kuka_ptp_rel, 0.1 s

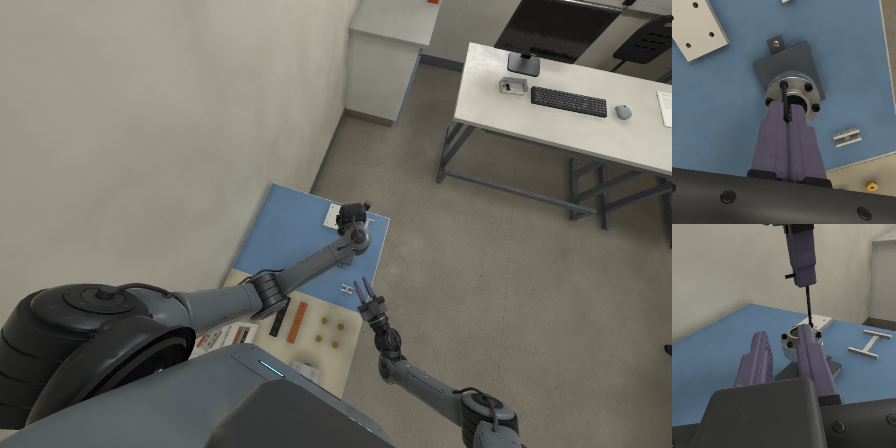R joints 21 25 -117 64 68 18 55, 309 -20 181, 61 79 0, 79 -61 0, 24. L joints 12 -7 -29 76 66 -90 121, 443 97 187, 0 0 -100, -39 -92 0, 4. Torso joints 728. Base. Camera 207 25 1013, 29 16 -94, 47 -88 0

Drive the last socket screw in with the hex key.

L: PTP_REL {A1 -0.42, A2 0.55, A3 -0.17, A4 0.79, A5 -2.62, A6 -0.30, A7 -3.06}
L: GRIP(0.0)
